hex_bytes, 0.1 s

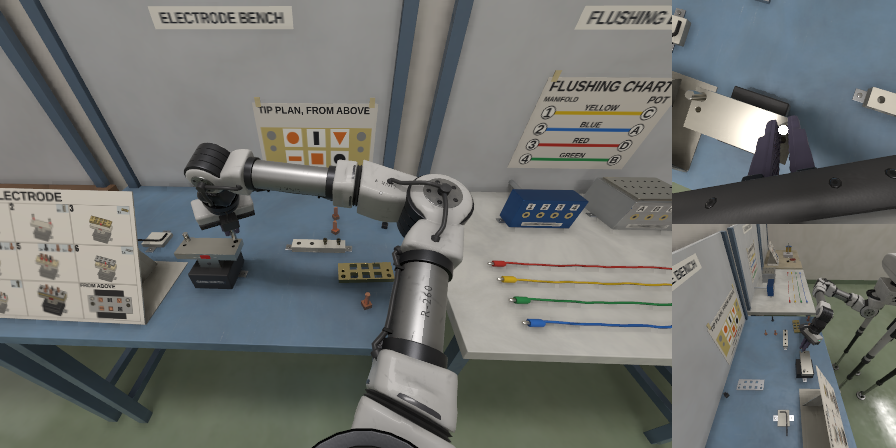R -254 394 471, -21 90 38, 88 0 48, 11. Base. Camera 544, 0 63 78, 100 0 0

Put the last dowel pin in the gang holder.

7F4800819800800800FFF800800800
